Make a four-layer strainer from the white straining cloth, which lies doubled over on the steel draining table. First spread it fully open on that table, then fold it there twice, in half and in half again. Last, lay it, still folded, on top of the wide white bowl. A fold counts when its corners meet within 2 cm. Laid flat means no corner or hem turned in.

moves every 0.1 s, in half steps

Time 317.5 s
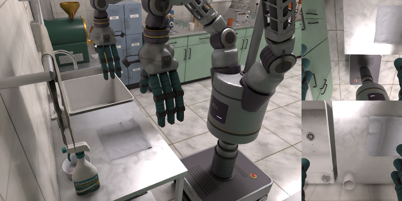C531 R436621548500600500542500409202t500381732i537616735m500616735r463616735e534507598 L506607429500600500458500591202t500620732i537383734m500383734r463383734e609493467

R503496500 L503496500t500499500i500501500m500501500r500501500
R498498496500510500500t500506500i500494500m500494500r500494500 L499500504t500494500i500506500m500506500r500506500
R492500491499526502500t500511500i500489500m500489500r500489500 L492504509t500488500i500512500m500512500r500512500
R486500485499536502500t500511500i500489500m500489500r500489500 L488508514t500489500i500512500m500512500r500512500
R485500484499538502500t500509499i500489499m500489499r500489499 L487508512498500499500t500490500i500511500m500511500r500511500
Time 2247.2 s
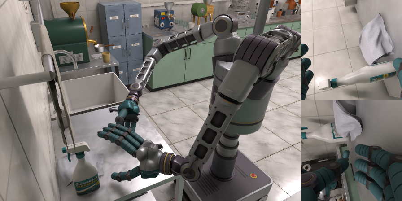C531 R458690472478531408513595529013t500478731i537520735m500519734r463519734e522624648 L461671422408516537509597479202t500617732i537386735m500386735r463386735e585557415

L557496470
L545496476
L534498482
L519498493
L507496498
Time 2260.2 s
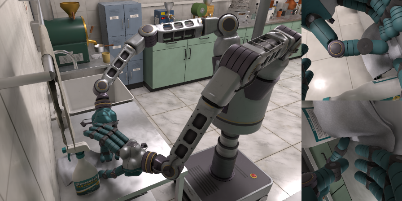C531 R450692443515570431503570572013t500478731i537520734m500519734r463519734e499584583 L442675430409516538508598479202t500617732i537386735m500386735r463386735e577566421

R518484555
R520484562
R518488547500498497500
R510492522
R504496501
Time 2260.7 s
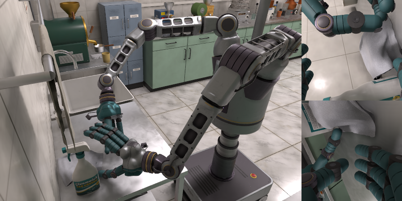C531 R453690453516570430503570571013t500478731i537520735m500519734r463519734e497578596 L442675430409516538508597479202t500617732i537386735m500386735r463386735e577566421

hold
hold
hold
R505496512493504502500
R507498522486510504500 L502494501
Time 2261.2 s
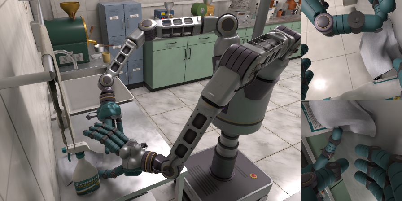C531 R453691454514569429504571570013t500478731i537520735m500519734r463519734e498579597 L442675430409516538508597479202t500617732i537386735m500386735r463386735e576566421

R508498531483514504500 L502490504
R509496529483514504500 L502490504
R510496528483514504500 L504490501t500499500
R510498525482512503500 L506490500t500499500
R510498525482512503500 L506488500
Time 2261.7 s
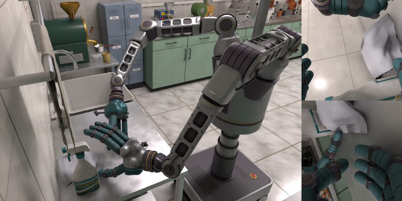C531 R455690460502558419509581558013t500478731i537520735m500519734r463519734e499584616 L443674430409516538508597479201t500616732i537386735m500386735r463386735e577564421

R509498526482512503500 L507488501
R509498526482512503500 L511488502
R509498526482512503500 L517490499
R510498525482512503500 L522490493
R510498525480512504500 L530490487
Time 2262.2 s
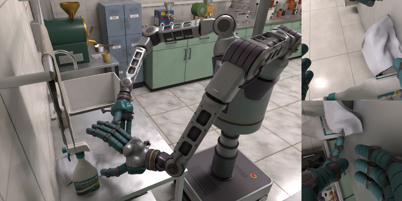C531 R456690466490546412512589545013t500478731i537520735m500519734r463519734e506598633 L446672429409516537508597479201t500616732i537386735m500386735r463386735e579561420

R510500525480512504500 L543490481
R510500525482514503500 L552492479
R510498522482514503500 L559494475
R510498522483512504500 L563494470
R505498515487508502500 L563496470
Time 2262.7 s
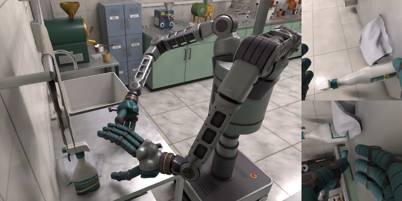C531 R458690472478533408513594531013t500478731i537520735m500519734r463519734e518619647 L461671422408516537509597479201t500616732i537386735m500386735r463386735e585557415

L559498472
R501496498497500500500 L545496476
L534498482
L519498490
hold
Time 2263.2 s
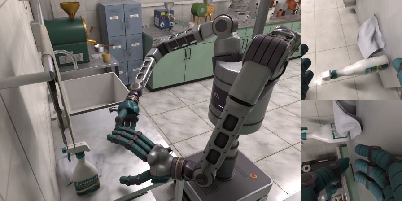C531 R458690472477531408513595529013t500478731i537520735m500519734r463519734e521623648 L469671417409516538508597479201t500616732i537386735m500386735r463386735e590555411

L502496501
R502498501
hold
hold
R499496492506492500500 L488496511
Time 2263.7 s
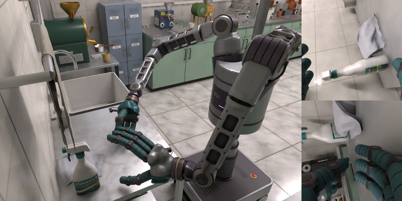C531 R458690472478532408513595529013t500478731i537520735m500519734r463519734e521624648 L469671417409516538508597479201t500616732i537386735m500386735r463386735e590556411

R499496480511486499500 L473496522
R495494475515484497500 L454498529
R497496476517482499500 L445500529
R496494478517482499500e453434441 L442498527
R498494477517482499500 L443498522
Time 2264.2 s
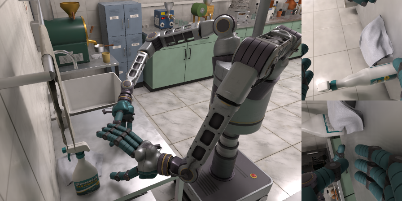C531 R457691466493543410509590542013t500478731i537520735m500519734r463519734e510609637 L456671424409515538508598479201t500616732i537386735m500386735r463386735e584559415

R498494475517484499500 L445498518
R498494475517484499500 L449502514
R498496475517482499500 L457500507
R495494475517482499500 L468502504
R497496476517484499500 L476500500
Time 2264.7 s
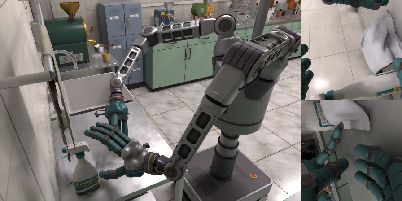C531 R457691459509555417503584555013t500478731i537519735m500519734r463519734e502596621 L444673426409516539508598479201t500616732i537386735m500386735r463386735e579564419

R498496475516484500500 L480502501
R498496475516484500500 L484500500
R498496475517484499500 L487502499
R497496473517484499500 L490500499
R497496473516484500500 L493502502
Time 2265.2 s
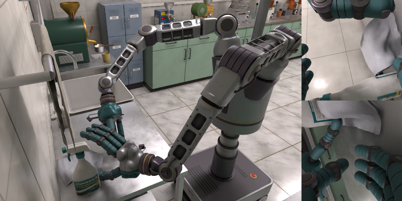C531 R456691453522565427495576565013t500478731i537520735m500519734r463519734e498589601 L440674426409516538508598479201t500616732i537386735m500386735r463386735e576567421

R498498475516484500500 L496502502
R498498472516484500500 L496502502
R496502459510490501500 L499500502
R494508449 L502500501
R491512447 L502500501
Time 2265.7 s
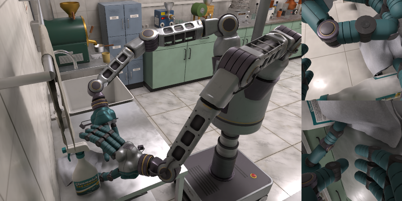C531 R455692443530570435489570570013t500478731i537519735m500519734r463519734e500590578 L439675426409516538508598479201t500616732i537386735m500386735r463386735e576568421

R489510448 L502500501t500501500
R488510455
R486508464
R488506474 Lt500503499
R492504482 L502498504
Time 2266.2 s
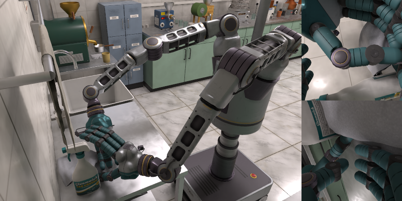C531 R451695432530570435489570570013t500478731i537519735m500519734r463519734e506597559 L439676426409516538508598479200t500615733i537386735m500386735r463386735e576569421

R494504489500502503500
R495504493 Lt500504499
R498502496
R501502498
R503500500 Lt500505498
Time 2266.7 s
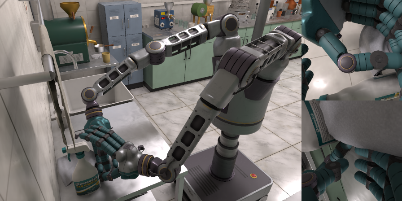C531 R449697430529570435488570571013t500478731i537519735m500519734r463519734e510600551 L439676426409516538508597479200t500615733i537386735m500386735r463386735e576569421

R505502504
R505502504
Lt500505498
R507500504
Ri500503501 Lt500505498
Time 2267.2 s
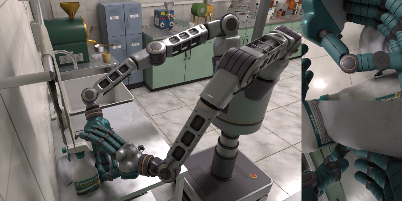C531 R449697430528571435488570571013t500478731i537517734m500519734r463519734e510601550 L439676426409516538508597479201t500615732i537386735m500386735r463386735e576569421

Lt500506497
Ri500504501
Ri500505501
R508498507 L504500501
Ri500506502
L507500501
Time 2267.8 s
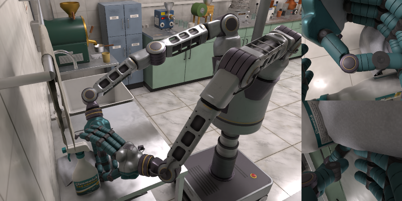C531 R449697430528571435488569571013t500478731i537517734m500519734r463519734e510601550 L439675426409515538508598479201t500616732i537386735m500386735r463386735e576569421

Ri500507502 L507500501
L509500502t500506498
R505500507i500507502 L509500502
L509500502
L507500501
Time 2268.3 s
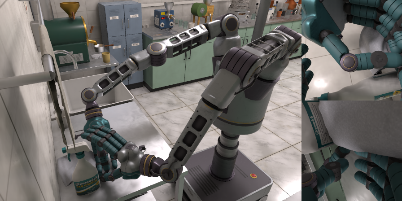C531 R448697430528571435488569571013t500478731i537518734m500519734r463519734e511601549 L441675426409515538508598479202t500617732i537386735m500386735r463386735e577568421

L507500504
Ri500508502 L507500504
R508498507 L507500504
hold
Ri500508503 L505500504
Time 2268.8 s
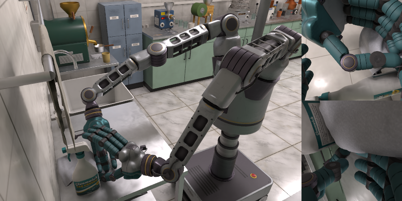C531 R448697430528571435488569571013t500478731i537519735m500519734r463519734e511602548 L442675426409515538508598479202t500617731i537386735m500386735r463386735e577568420

Lt500504499
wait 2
L503498503
L503496503
L503494503
L503494503t500503499
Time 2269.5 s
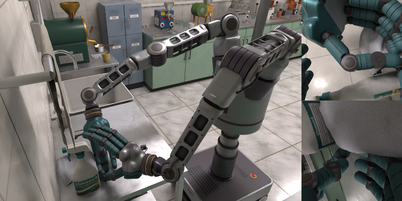C531 R448697430528571435488569571013t500478731i537519735m500519734r463519734e511601548 L442675426409515538508598479202t500618732i537386735m500386735r463386735e577567420

L504492501t500502499
L506492500
L508492499t500500499
L511492499t500498501
Ri500508501 L517490496t500497501
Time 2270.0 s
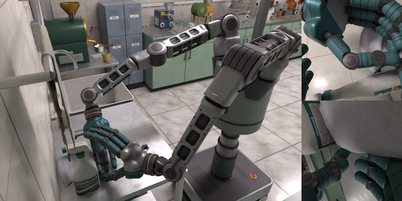C531 R448697430528571435488569571013t500478731i537519735m500519734r463519734e511601548 L444674425409516537508597479202t500619731i537386735m500386735r463386735e578565420

L522490493
L532490488
Ri500508502 L543490484
L554488481
L561488481
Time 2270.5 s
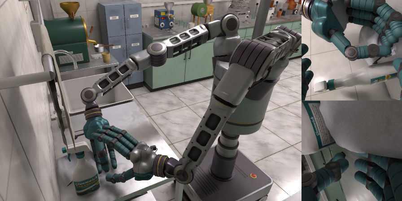C531 R448697430528571435488569571013t500478731i537519734m500519734r463519734e511601548 L455672421408516537509597479202t500617732i537386735m500386735r463386735e583560416

L564490484
Ri500508503 L564492484
L557492489
L546492492e511502491
L527496500
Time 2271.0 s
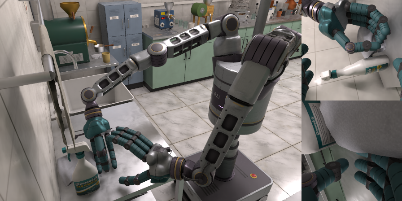C531 R448697430528571435488569571013t500478731i537520735m500519734r463519734e512602548 L469671417408516537509597479202t500617732i537386735m500386735r463386735e590555412

L509496502
hold
hold
hold
R511496509
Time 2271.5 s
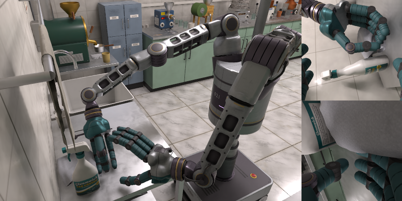C531 R448697430528571436488569571013t500478731i537520735m500519734r463519734e512602547 L470671417409516538508598479202t500617732i537386735m500386735r463386735e590555411

R511494509
R509492508
R510490506i500505501
R512490508
R511488509i500502500
